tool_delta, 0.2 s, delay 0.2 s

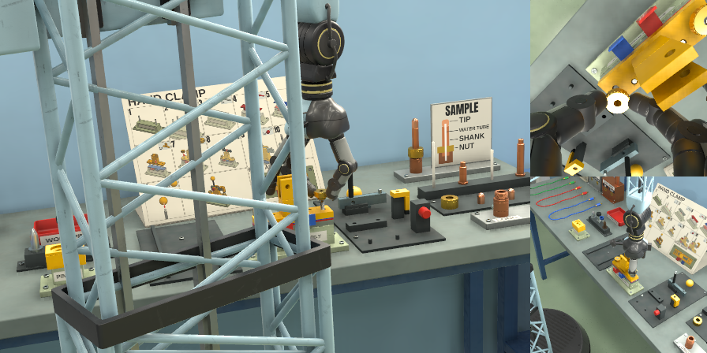R 73 470 1524, -1 100 2, -85 -2 53, 21, tips 0 -24 175, 30 95 176, 0 20 178, -30 97 176. Camera 585, -2 28 96, 100 7 0

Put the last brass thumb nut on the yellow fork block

R500499506500499500485t500514495i500500500m500480492r500500500
